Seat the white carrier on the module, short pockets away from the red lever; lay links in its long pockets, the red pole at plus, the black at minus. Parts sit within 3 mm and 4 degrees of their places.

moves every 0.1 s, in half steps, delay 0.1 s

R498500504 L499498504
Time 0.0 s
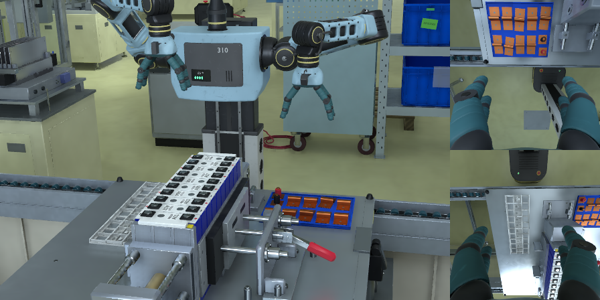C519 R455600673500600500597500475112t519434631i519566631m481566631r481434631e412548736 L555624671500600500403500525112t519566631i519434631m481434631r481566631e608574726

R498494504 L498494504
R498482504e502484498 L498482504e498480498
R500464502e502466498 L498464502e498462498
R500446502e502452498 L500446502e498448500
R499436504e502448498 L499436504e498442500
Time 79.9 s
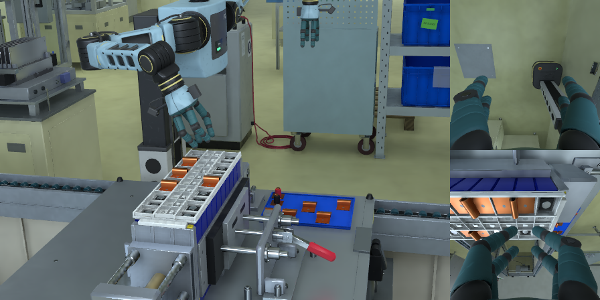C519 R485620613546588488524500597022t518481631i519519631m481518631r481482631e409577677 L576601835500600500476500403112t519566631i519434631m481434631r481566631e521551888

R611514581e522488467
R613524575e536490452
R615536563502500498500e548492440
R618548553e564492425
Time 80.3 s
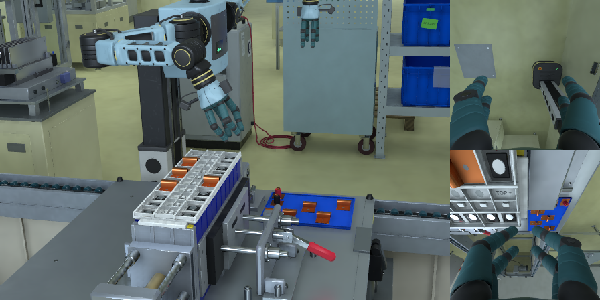C519 R504622627545588488524501597022t518481631i519519631m481518631r481482631e413575672 L576601835500600500475500403112t519566631i519434631m481434631r481566631e521551888

R618558539e579496419
R619564531e593498419
R618568525e604504425 Le500500502
R618568523
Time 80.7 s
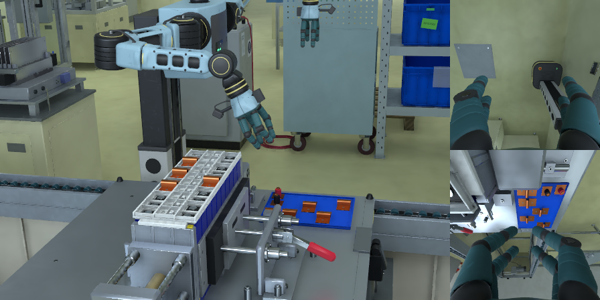C519 R525631635545589489525500597022t518481631i519519631m481518631r481482631e426574659 L576601835500600500475500403112t519566631i519434631m481434631r481566631e521551888

R618568523
R618570523498502500500
R618570523
R616570521
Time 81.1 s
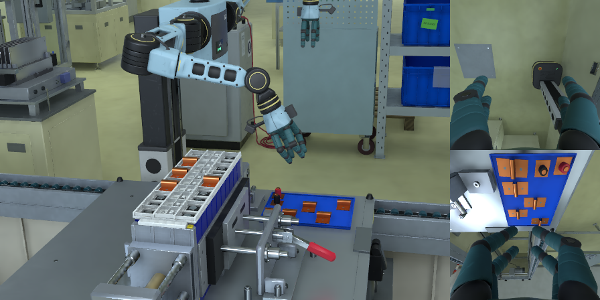C519 R546644639545589489525499597022t518481631i519519631m481518631r481482631e447575648 L576601835500600500475500403112t519566631i519434631m481434631r481566631e521551888

R614570521
R612570522
R604568521
R590566520
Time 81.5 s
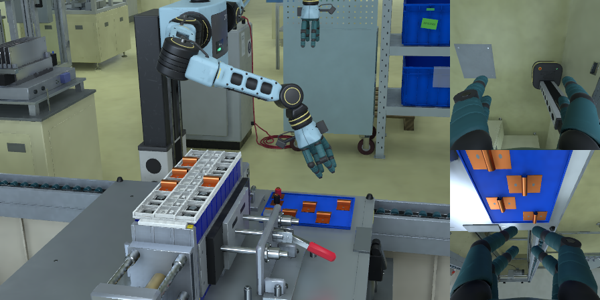C519 R566656643545589489525500597022t518481631i519519631m481518631r481482631e470578644 L576601835500600500475500403112t519566631i519434631m481434631r481566631e521552888

R565564512e588524519
R539562507
R518550502
R506538501
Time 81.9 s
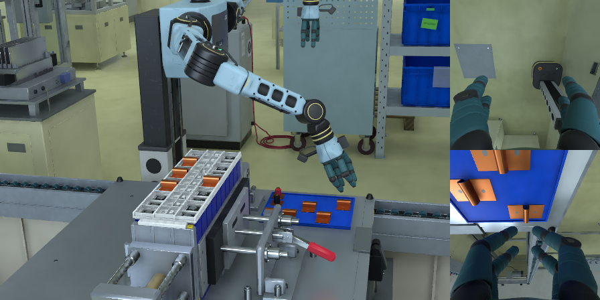C519 R579668645545589489525500597022t518481631i519519631m481518631r481482631e487583647 L577602835500600500475500403112t519566631i519434631m481434631r481566631e521552888

R500522498
hold
hold
R498500500
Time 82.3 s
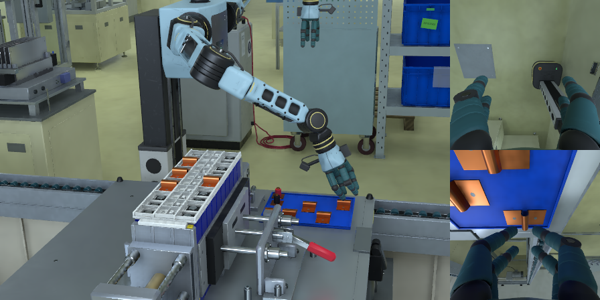C519 R580673645545589488525500597022t518481631i519519631m481518631r481482631e489585649 L576601835500600500475500403112t519566631i519434631m481434631r481566631e521552888

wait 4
R496498499
hold
hold
hold
R500502502
R502508502
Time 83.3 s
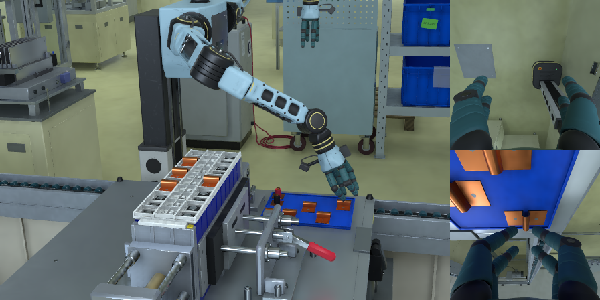C519 R580673645545588488525500597022t518481631i519519631m481518631r481482631e489585649 L576601835500600500475500403112t519566631i519434631m481434631r481566631e521552888

R502514502
R500518502
R498518502
R498516502
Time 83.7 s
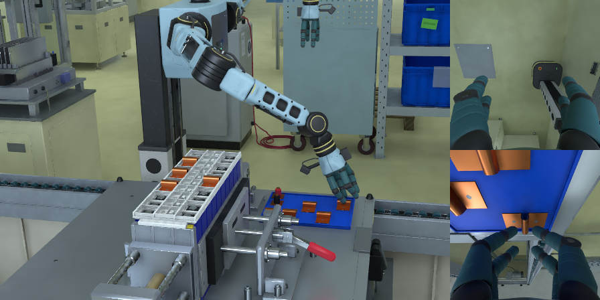C519 R581676645545588488525500597022t518481631i519519631m481518631r481482631e490586649 L576601835500600500475500403112t519566631i519434631m481434631r481566631e521552888

hold
hold
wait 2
Rt500505500i500496500m500496500r500504500
hold
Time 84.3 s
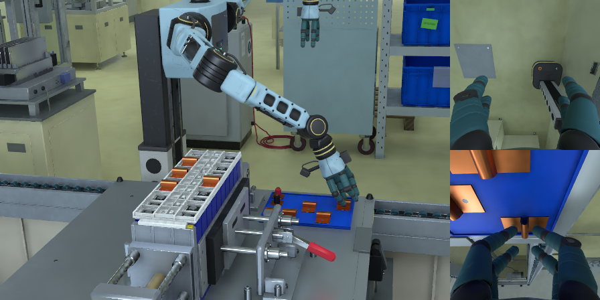C519 R581677646545588488525500597022t518481631i519519631m481518631r481482631e491587650 L576601835500600500475500403112t519566631i519434631m481434631r481566631e521552888

Rt500505500m500496500
Rt500505500i500496500m500496500r500504500
Rt500505500m500496500r500504500
Rt500505500i500496500m500496500
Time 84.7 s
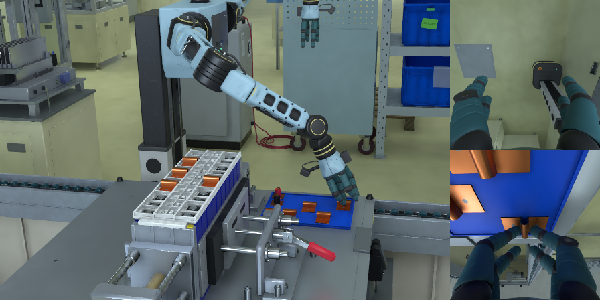C519 R581677646545588488525500597012t518487631i519515631m481514631r481486631e491587650 L576601835500600500475500403112t519566631i519434631m481434631r481566631e521552888

Rt500499500i500501500m500496500r500504500
Ri500501500m500496500r500504500
R498500500t500499499m500496500
Rm500496500r500504500
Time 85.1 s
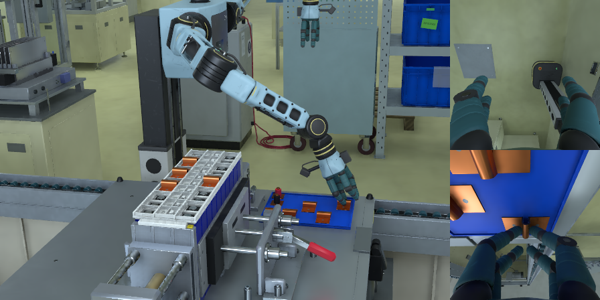C519 R581677646545588488525500597011t518488631i519515631m481510631r481490631e491587650 L576601835500600500475500403112t519566631i519434631m481434631r481566631e521552888

Rm500496500r500504500
Rr500504500
Rt500502499i500495498m500496498r500503498
Rt500506498i500490497m500491496r500508496
Rt500508497i500486495m500487493r500512494
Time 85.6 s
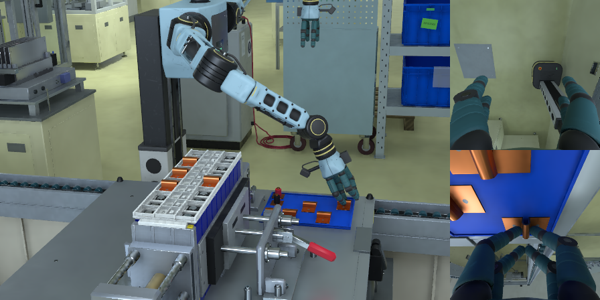C519 R581677645545588488525500597010t518488630i519515631m481507631r481493631e491587650 L576601835500600500475500403112t519566631i519434631m481434631r481566631e521552888

hold
hold
R498494502
R498490502
R498482502
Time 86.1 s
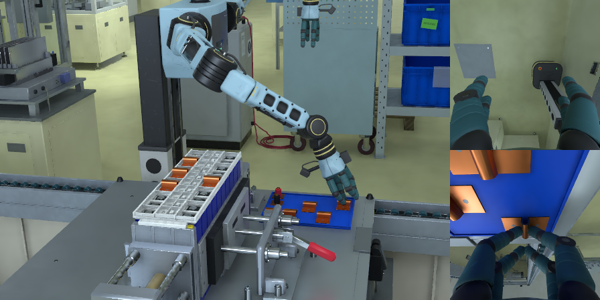C519 R581677646545588488525500597006t518490630i519512630m481505630r481494630e491587650 L576601835500600500475500403112t519566631i519434631m481434631r481566631e521552888

R498472500
R492452497
R483432490
R459422475
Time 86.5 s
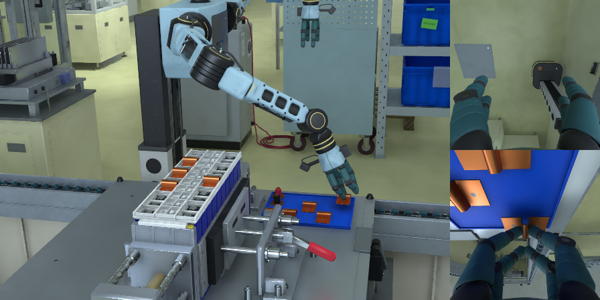C519 R580672645545588488525500597006t518490630i519512630m481505630r481494630e489585649 L576601835500600500475500403112t519566631i519434631m481434631r481566631e521552888

R435418457
R413422442
R403426437
R401428435
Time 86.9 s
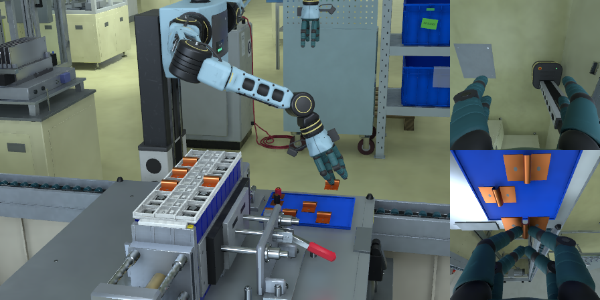C519 R569658638545588488525500597006t518490630i519512630m481505630r481494630e476580645 L576601835500600500475500403112t519566631i519434631m481434631r481566631e521552888

R402430433
R402428433
R402428433
R402428433500498500500
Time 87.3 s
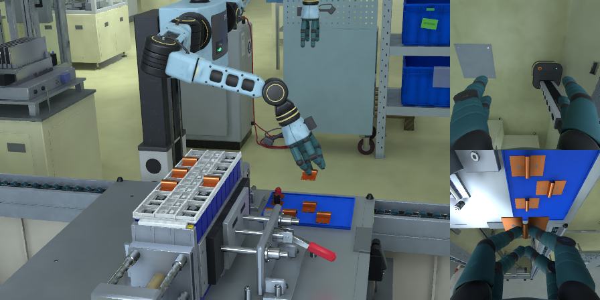C519 R552646626545588488525500597006t518490630i519512630m481505630r481494630e457576645 L576601835500600500476500403112t519566631i519434631m481434631r481566631e521552888

R402428433
R402426433e428502527 Le500498500
R402426433
R402428433
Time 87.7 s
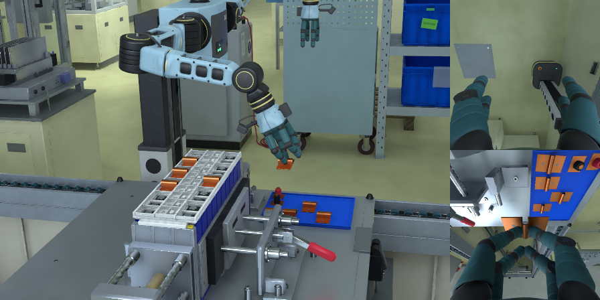C519 R536633614546588488525500597006t518490630i519512630m481505630r481494630e442574649 L576601835500600500476500403112t519566631i519434631m481434631r481566631e521552888

R399432435
R393440436
R387454439e460508525
R388472445e462510525
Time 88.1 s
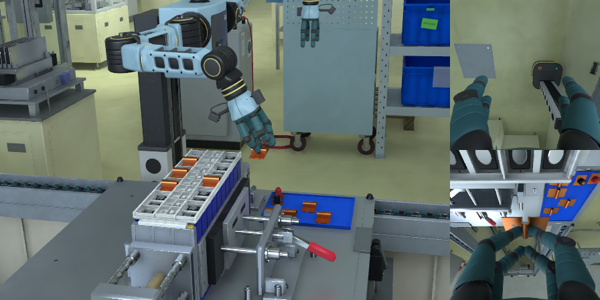C519 R518622602546588488524500597006t518490630i519512630m481505630r481494630e432575654 L576601835500600500475500403112t519566631i519434631m481434631r481566631e521552888

R395488454e467508524
R412504467e473508521
R430516477
R457524488
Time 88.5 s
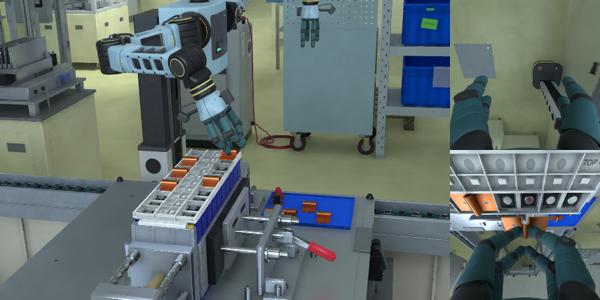C519 R501620595546588489524500597006t518490630i519512630m481505630r481494630e426577658 L576601835500600500475500403112t519566631i519434631m481434631r481566631e521551888

R476526495
hold
R496508501
hold
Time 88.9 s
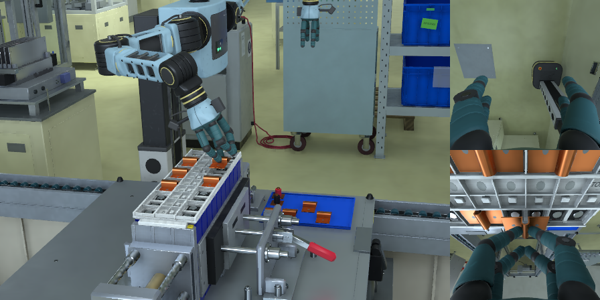C519 R497624593546588488524500597006t518490630i519512630m481505630r481494630e425577660 L576601834500600500475500403112t519566631i519434631m481434631r481566631e521551888

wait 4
R500498502
hold
hold
hold
R498500504
R498506504
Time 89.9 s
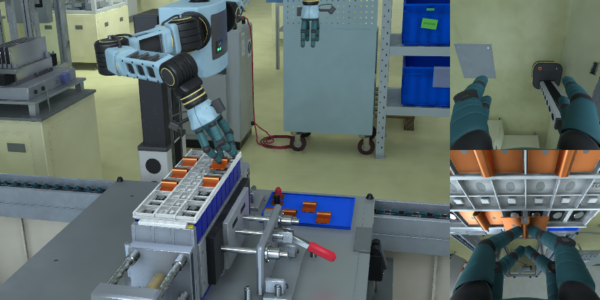C519 R498625593545588488525500597006t518490630i519512630m481505630r481494630e425577660 L576601834500600500475500403112t519566631i519434631m481434631r481566631e521551888

R498514504
R498518504
R498518502
R498516502
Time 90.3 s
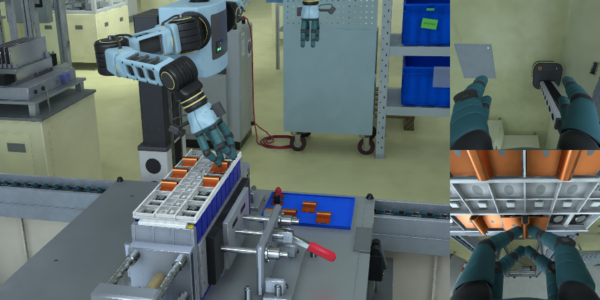C519 R497627594545588488525500597006t518490630i519512630m481505630r481494630e424577660 L576601835500600500475500403112t519566631i519434631m481434631r481566631e521551888

hold
hold
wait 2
Rt500504499i500495498m500494498r500506498
R498496502t500499500i500499500m500499500r500499500
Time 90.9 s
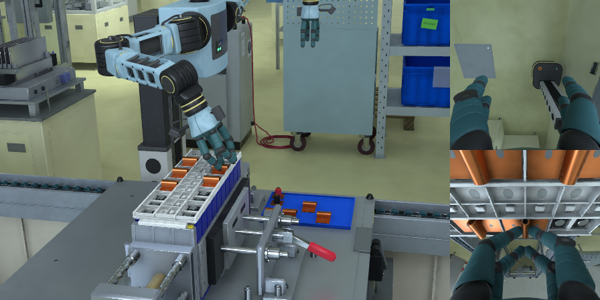C519 R497629594545588488525500597006t518490630i519512630m481505630r481494630e424578660 L576601835500600500475500403112t519566631i519434631m481434631r481566631e521551888

Rt500498500i500502500m500502500r500498500
Rt500496500i500504500m500504500r500496500
Rt500493500i500507500m500511500r500491500
Rm500511500r500491500
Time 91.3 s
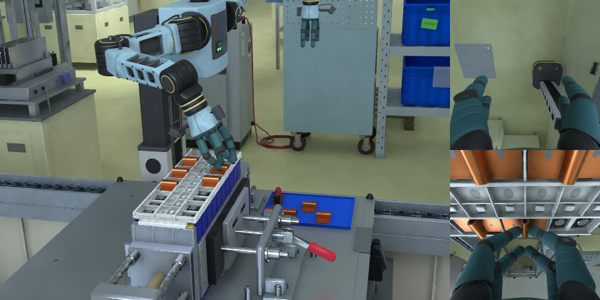C519 R497629593545588488525500597011t518487630i519514631m481507631r481491631e424578660 L576601835500600500475500403112t519566631i519434631m481434631r481566631e521551888

R500492502t500497500i500502500
R499484504r500496500
R505464507
R514450516502500502500
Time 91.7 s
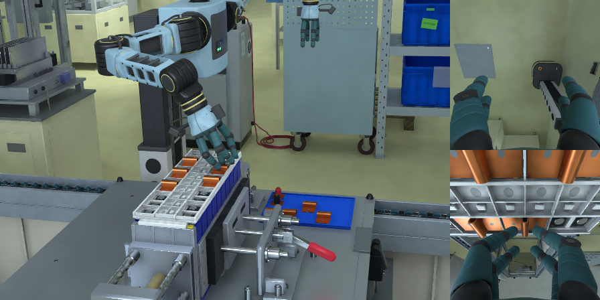C519 R497628594545588488525500597021t518482630i519519631m481517631r481483631e424577660 L576601835500600500475500403112t519566631i519434631m481434631r481566631e521551888

R544464536503500510500e513492490
R573494558504500517500
R594520568505500523500
R597534575507500523500
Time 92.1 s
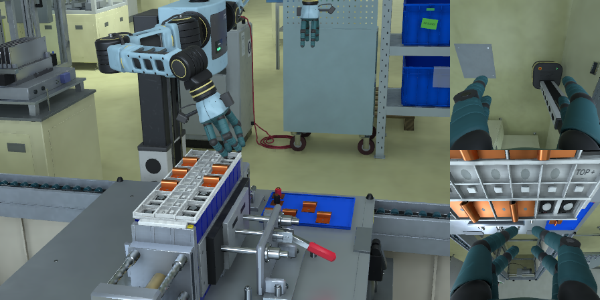C519 R504622599541591489525500597020t518482630i519518631m481518631r481482631e426576658 L576601835500600500476500403112t519566631i519434631m481434631r481566631e521551888

R597544577507500523500
R595550577507500523500
R589560574505500521500
R582572571506498519500
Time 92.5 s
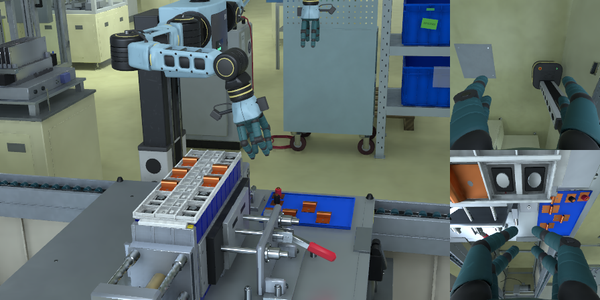C519 R521630612527596493525500597020t518482630i519518631m481518631r481482631e438573651 L576601835500600500475500403112t519566631i519434631m481434631r481566631e521551888

R570586565504498513500
R561596562503500508500
R551602557501500504500
R544604552501500504500
